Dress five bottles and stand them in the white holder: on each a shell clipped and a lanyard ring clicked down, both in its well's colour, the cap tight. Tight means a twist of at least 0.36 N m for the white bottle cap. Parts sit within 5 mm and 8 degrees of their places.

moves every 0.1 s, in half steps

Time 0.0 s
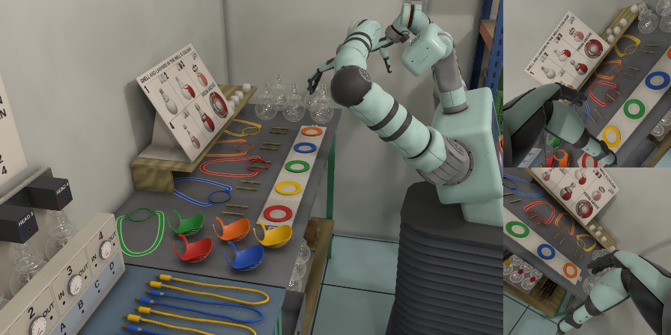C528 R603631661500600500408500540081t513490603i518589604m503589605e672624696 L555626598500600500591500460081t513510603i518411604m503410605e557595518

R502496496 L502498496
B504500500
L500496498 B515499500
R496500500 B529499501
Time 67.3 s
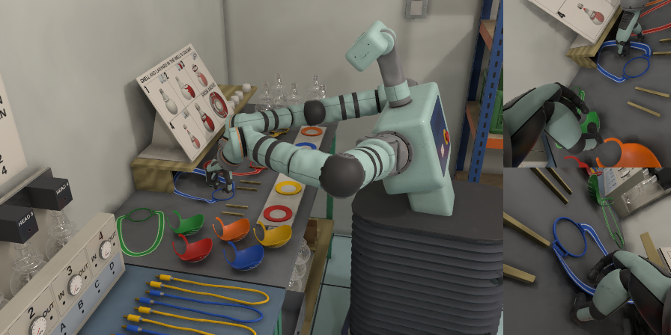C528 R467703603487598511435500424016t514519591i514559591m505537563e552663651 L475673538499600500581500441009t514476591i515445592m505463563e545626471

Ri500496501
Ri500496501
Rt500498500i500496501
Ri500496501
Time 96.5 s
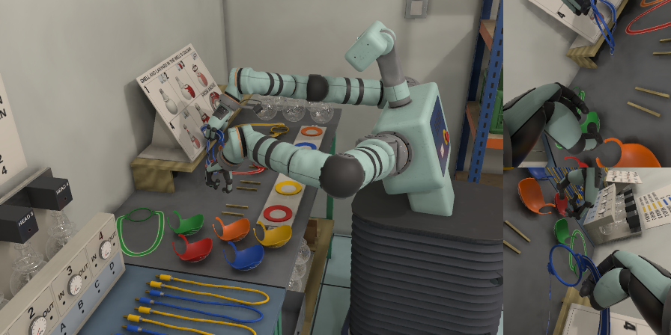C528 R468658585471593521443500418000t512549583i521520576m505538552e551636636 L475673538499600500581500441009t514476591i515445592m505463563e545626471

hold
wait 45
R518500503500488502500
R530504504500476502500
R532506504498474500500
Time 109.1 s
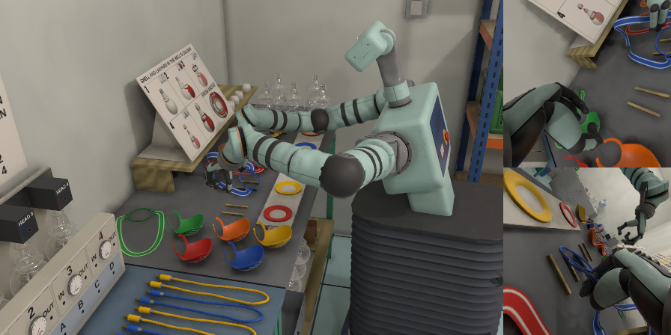C528 R487695601475593474498472404000t512549583i521520576m505538552e559677665 L475673538499600500581500441009t514476591i515445592m505463563e546626471

hold
hold
hold
R502496502
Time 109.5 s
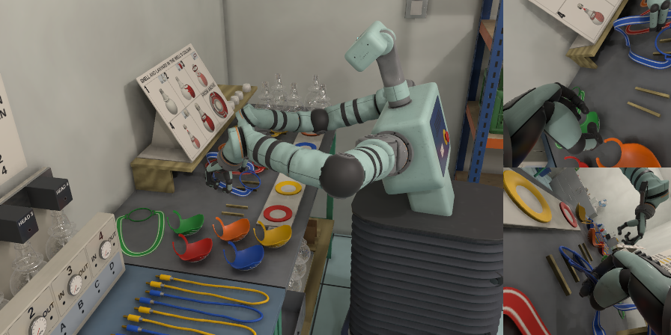C528 R487695601475593474498473404000t512549583i521520576m505538552e559677665 L475673538499600500581500441009t514476591i515445592m505463563e546626471

hold
R502496500
hold
hold
hold
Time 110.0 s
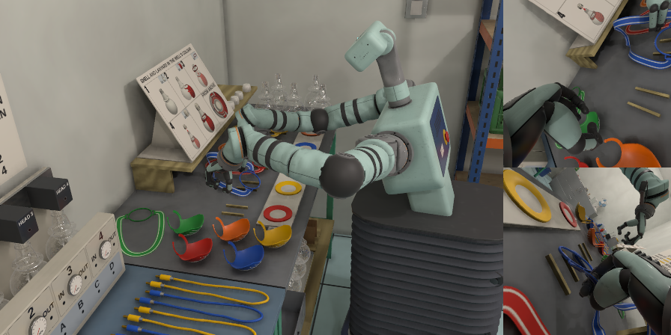C528 R486695601475593474498473404000t512549583i521520576m505538552e559677665 L475673538499600500581500441009t514476591i515445592m505463563e546626471

hold
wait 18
R504502504
R506506506498500498500
R506508506496500498500
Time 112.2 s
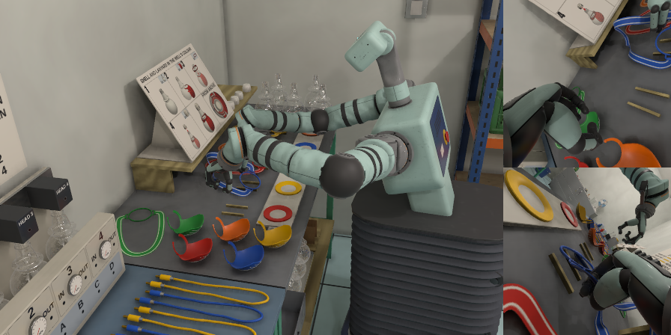C528 R487696602476593473498472404000t512549583i521520576m505538552e559678666 L475673538499600500581500441009t514476591i515445592m505463563e546626471

R506508506496500500500
R504506506496500500500
R504506506496500498500
R506508506496500498500
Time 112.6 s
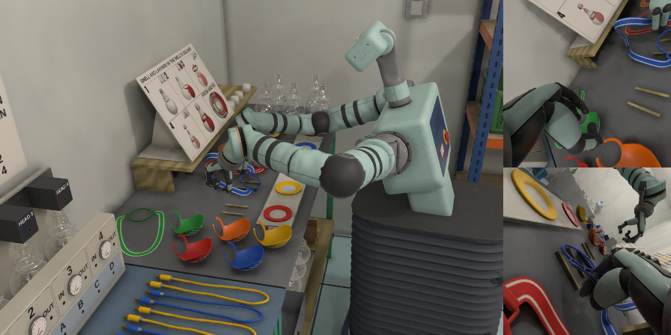C528 R487698603477593470498469405000t512549583i521520576m505538552e560680666 L475673538499600500581500441009t514476591i515445592m505463563e546626471

R506508506
R504502504498500500500
hold
hold
hold
